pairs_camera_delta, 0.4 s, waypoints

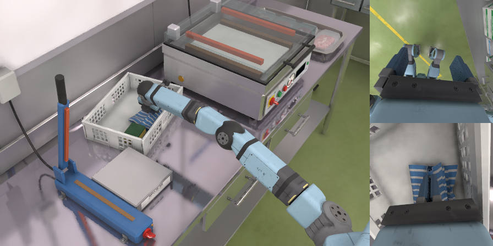R -134 -60 1823, 8 40 91, 86 44 -27, 3. L -39 543 1062, -1 75 66, -15 -66 74, 94. Camera 2071, 1 -75 -66

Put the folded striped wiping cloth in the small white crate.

R: position x=+5 y=+6 z=-1 rotation rx=+0.4 ry=+1.4 rz=-4.4 grip=-3 | L: position x=+0 y=+0 z=+0
